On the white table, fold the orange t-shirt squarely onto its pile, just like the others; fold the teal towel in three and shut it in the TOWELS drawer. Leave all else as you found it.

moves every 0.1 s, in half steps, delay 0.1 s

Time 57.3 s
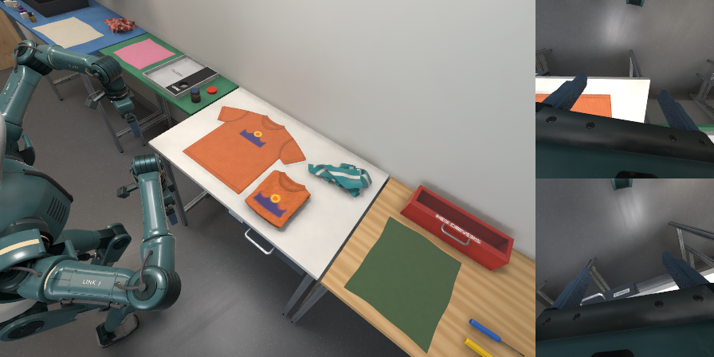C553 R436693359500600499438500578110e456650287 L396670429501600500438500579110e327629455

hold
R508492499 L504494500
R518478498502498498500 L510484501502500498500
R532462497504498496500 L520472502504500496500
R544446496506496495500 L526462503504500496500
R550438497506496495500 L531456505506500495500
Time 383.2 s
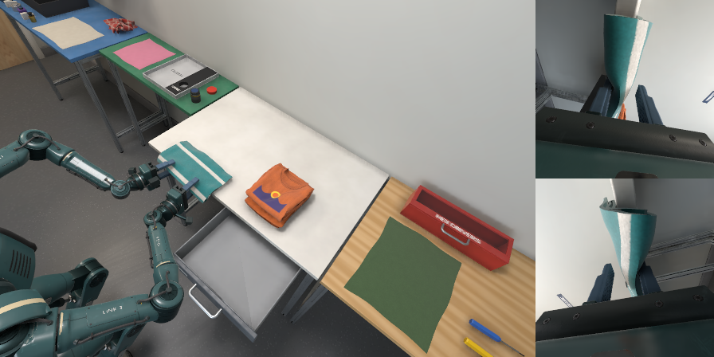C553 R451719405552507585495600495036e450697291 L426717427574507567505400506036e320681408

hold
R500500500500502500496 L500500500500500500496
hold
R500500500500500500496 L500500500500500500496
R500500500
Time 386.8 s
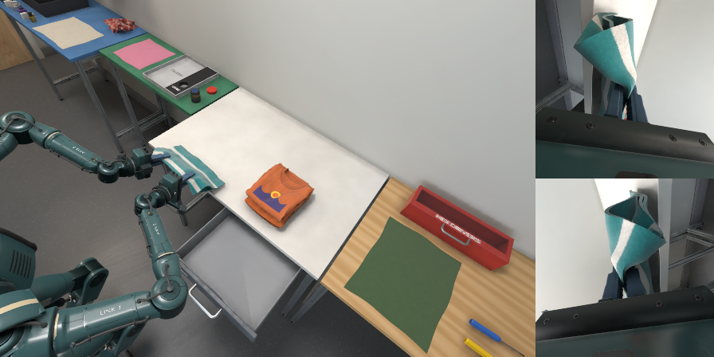C553 R449703402549531581481595476007e456682291 L424701424571531563520405524008e316663411

R486478483491500509500 L486478483489500509500e490468501
R484478483491500509500 L484480483489500509500e492468499
R484480481489500509500 L482482482489500509500
R484482481489500509500 L482482482491498509500
R484484481491502509500 L484482481491498507500
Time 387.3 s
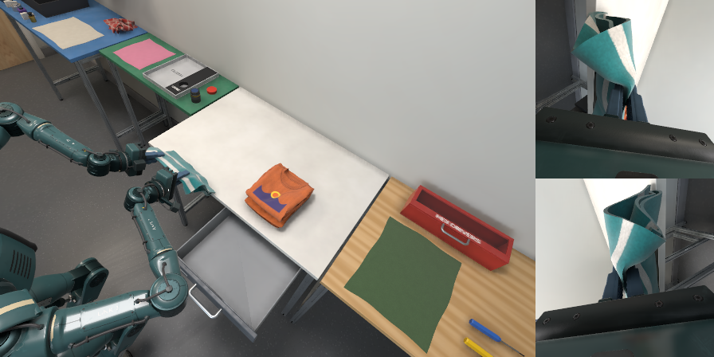C553 R445697398546542578473590467007e457676290 L420696419568543559528410533008e314655412

R486486481491502507500 L486488481491500509500
R486490481491500507500 L484490483491500509500
R486490483491500507500 L484490483493500507500
R486492483491500507500 L484490483493500507500
R484492483493500507500 L484492483493500507500
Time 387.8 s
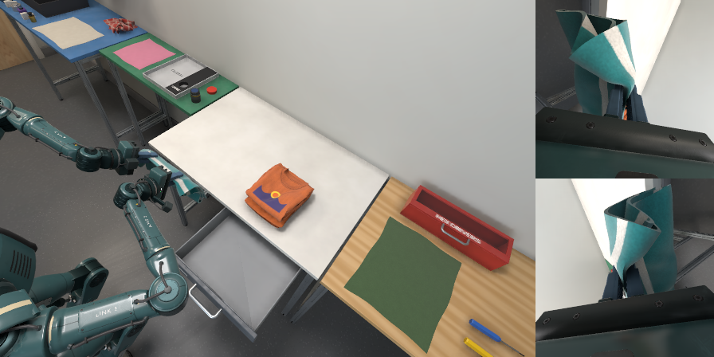C553 R441693393544552574467585460007e458672290 L416692414565552556533415540008e312650411

R486494481493500507500 L486494483493500507500
R486494481493500507500 L486494483493500507500
R486496483493500507500 L484496483493500507500
R484498483493500507500 L484498483493498507500
R491498489
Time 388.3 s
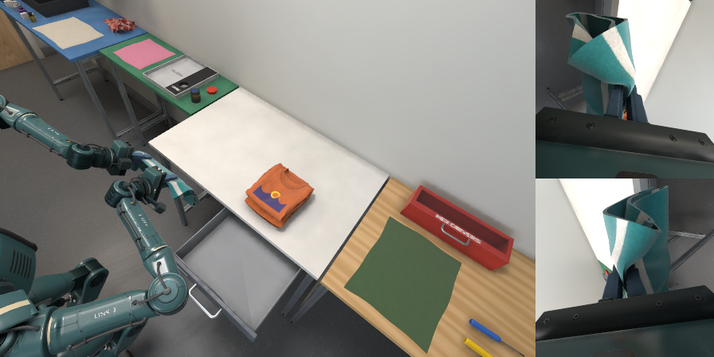C553 R437691388540559570462580454007e459670289 L412690409562559552538420546008e310648411

L498500496
hold
hold
hold
hold
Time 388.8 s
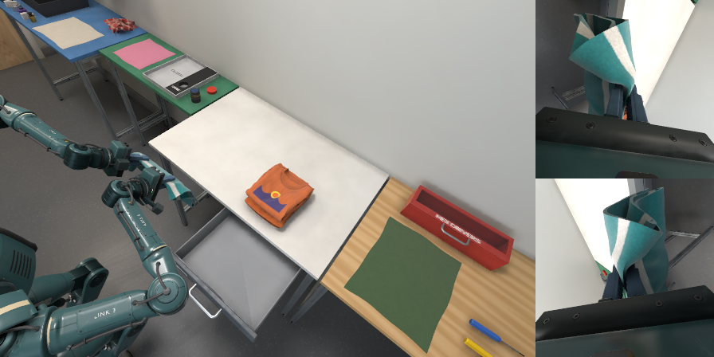C553 R436691386539561569461579453007e459669289 L410690408560561551539421547008e310647411

hold
hold
hold
hold
hold
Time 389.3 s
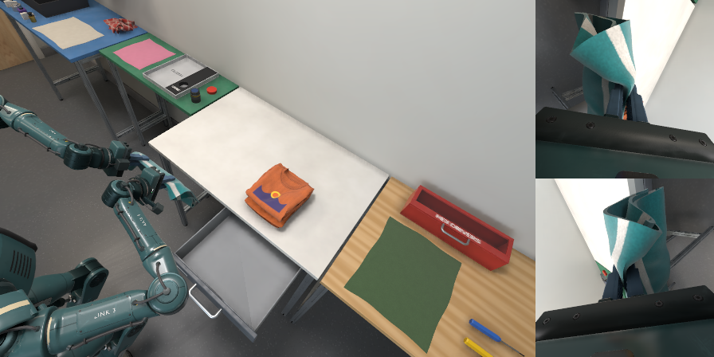C553 R436691386539561569461579453007e459669289 L410690408560561551539421547008e310647411

hold
hold
hold
hold
hold
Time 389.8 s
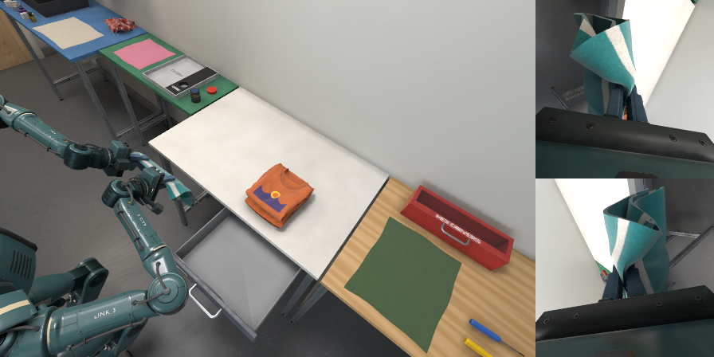C553 R436691386539561569461579453007e459669289 L410690408560561551539421547008e310647411

hold
hold
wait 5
B501499500
B501496500
B500492500
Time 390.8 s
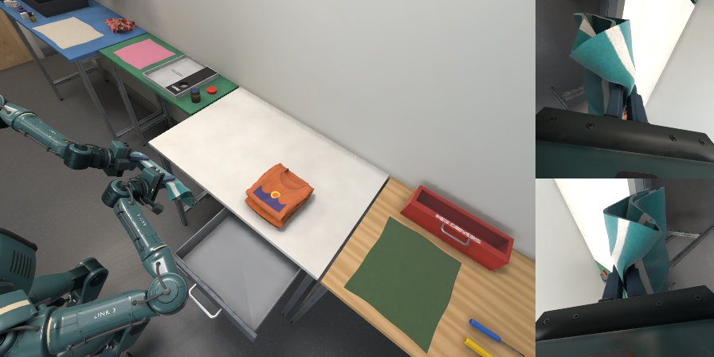C553 R436691386539561569461579453007e459669289 L410690408561561551539421547008e310647411

B500488500
R500500498 B500485500
B500483500
B500480500
B500477500
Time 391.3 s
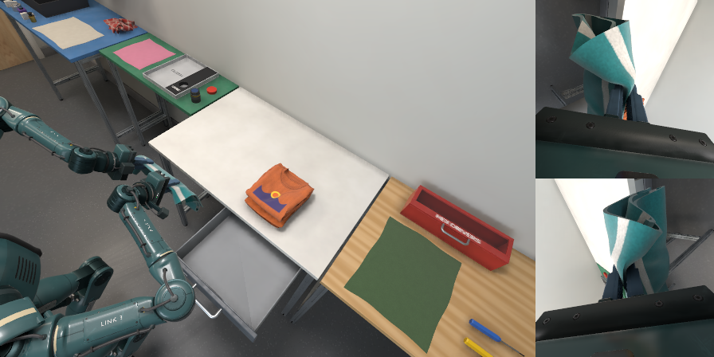C553 R441691382539561569461579453007e464669285 L416690404560561551539421547008e315647407

B500474500
B500472500
B500469500
B500467500
B500466500
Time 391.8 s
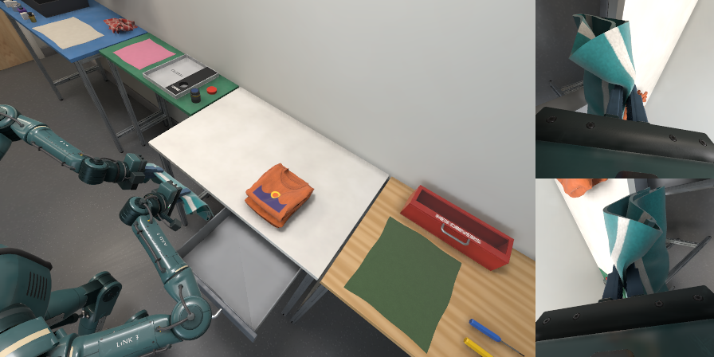C553 R452691373539561569461579453007e475669275 L427690394561561551539421547008e326647397

B500465500
B500464500
B500462500
B500461501
B500461501
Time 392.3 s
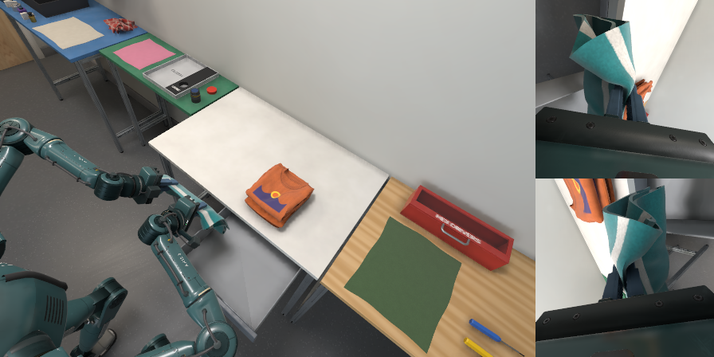C553 R467691360539561569461579453007e490669263 L442690382561561551539421547008e342647385

B500462500
B500462500
B500462500
B500463500
B500465500
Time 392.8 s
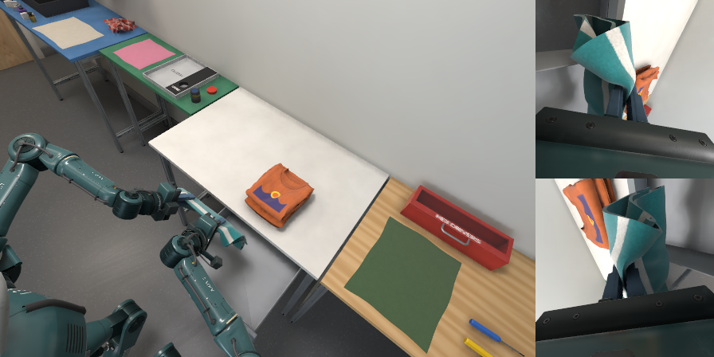C553 R484691347539561569461579453007e507669249 L459690368560561551539421547008e358647371

B500466500
B500467500
B500469500
B500472500
B500474500
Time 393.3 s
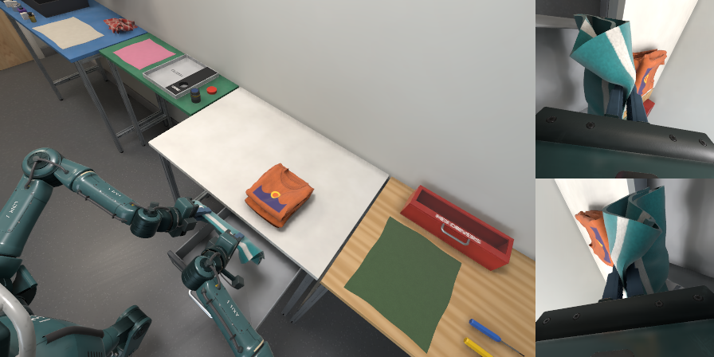C553 R498691335539561569461579453007e521669237 L473690356560561551539421547008e372647359

B500476500
B500479500
B500482500
B500486500
B500489500
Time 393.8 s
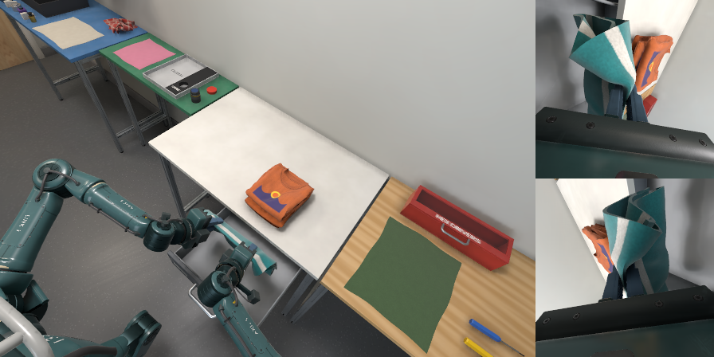C553 R508691327539561569461579453007e531669229 L482690348560561551539421547008e382647351

B500492500
B500495500
hold
hold
hold
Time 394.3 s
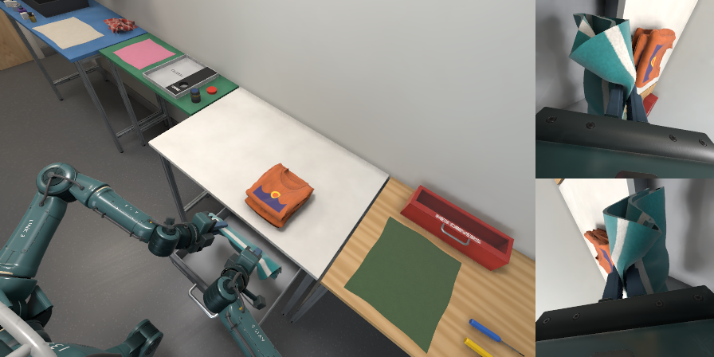C553 R511691324539561569461579453007e534669227 L485690346560561551539421547008e385647349

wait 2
R500502500 L500502500
R504508504498500502500 L504508504498500502500
R509516505496502502500 L509516507
R511520507496502502500 L509520507496502502500
R509520509496500504500 L509520507496502502500
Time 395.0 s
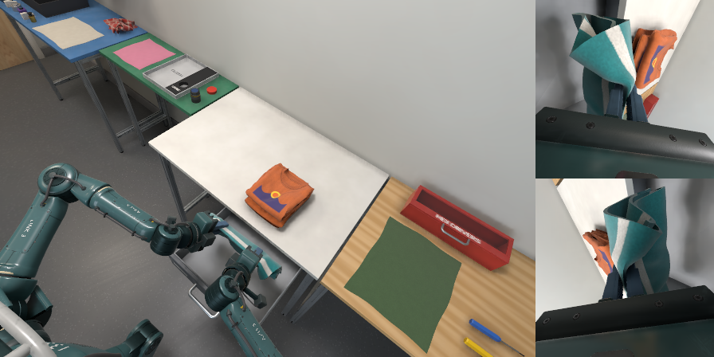C553 R511693325539562568460578452007e534670227 L486692347560562551540422548008e386648349

R509518509 L509520509496500502500
R511518507496500502500 L511520507496500502500
R511520509496500502500 L511520509
R511522509 L509520509498500502500
R511520509496500502500 L509520511496500504500
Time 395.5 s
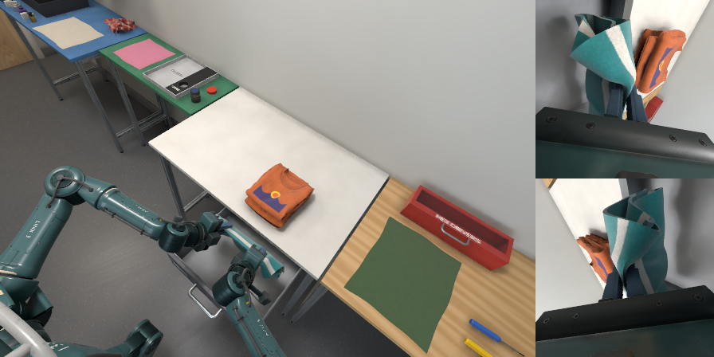C553 R514698328538565566458576450007e533672228 L489697349559564549542424550008e388651349

R511518509 L509520509
R509520511498500502500 L509520511498500502500
R511522513498500502500 L511520513498500502500
R512520515496500504500 L512520515496500502500
R513520515 L512522515
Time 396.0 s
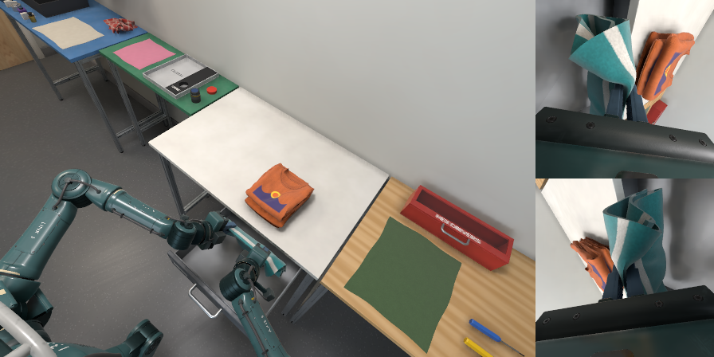C553 R517704331537566565457574448007e532675229 L492703352558567547543426551008e390654349

R513520515498500502500 L513522515498500502500
R513522515498500502500 L513520515498500502500
R513522515496500502500 L512520515496500502500
R511522513 L509522513
R507522509498500502500 L507522511498500502500e512502497
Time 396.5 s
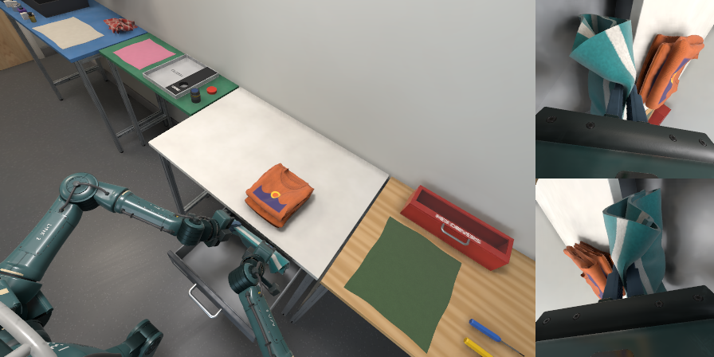C553 R521710335535569564456572447007e531677231 L496708356557569546545428553008e393657348

R507522505498500502500 L507522507498500502500
R504522504 L504520504
R502522502496500502500 L500522502498498502500
R502522500 L500522500496500502500
R500520500498500502500 L500522500496500502500
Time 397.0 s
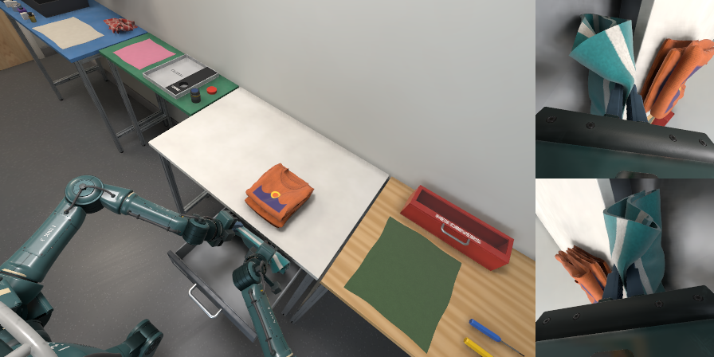C553 R522716337534571562455570445007e530679232 L497715358555570545545429554008e395659348

R496520496496500502500 L496520496496500502500
R491518491494500505500 L491518491496500504500
R488518485494500505500 L487518485494500505500
R486518481495500507500e503498494 L484520481495500507500
R484520481493500507500 L484520481493500507500
